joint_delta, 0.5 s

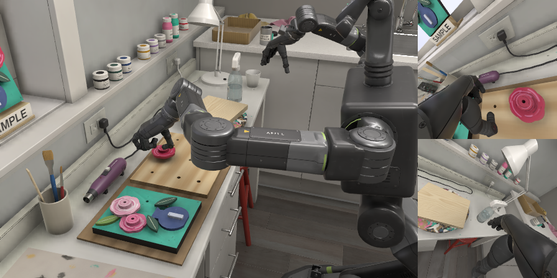R joints 94 95 -57 126 -105 92 -124, 390 -447 985, 0 1 -100, 88 -48 0, 96, tips 15 -12 123, 21 106 124, 4 106 125, -13 107 122, -28 104 102. L joints 100 17 -92 77 55 -86 88, 646 79 851, -1 0 -100, -89 -45 1, 31, tips 16 -16 107, 16 -78 108, 7 -44 74, -10 -40 66, -22 -39 59. Torso joints 182. Base. Camera 129 1005 1500, 30 -81 -50, -94 -34 1

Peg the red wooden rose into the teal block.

R502498502501501504501500 L483320503300493425611500t500501500i500499500m500500499r500500500l500500500 T499 B500500500
